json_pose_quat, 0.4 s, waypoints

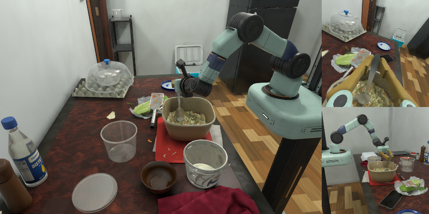R 394 -170 938, 16 -92 -34, -99 -17 -1, 13. Camera 534 583 1281, -8 -85 -51, -100 10 -1
{"arm": {"position": [0.394, -0.170, 0.938], "rotation": [0.367, 0.626, -0.530, 0.440], "gripper": 0.013}}

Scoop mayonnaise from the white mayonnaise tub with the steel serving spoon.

{"arm": {"position": [0.389, -0.129, 0.944], "rotation": [0.386, 0.612, -0.514, 0.461], "gripper": 0.000}}
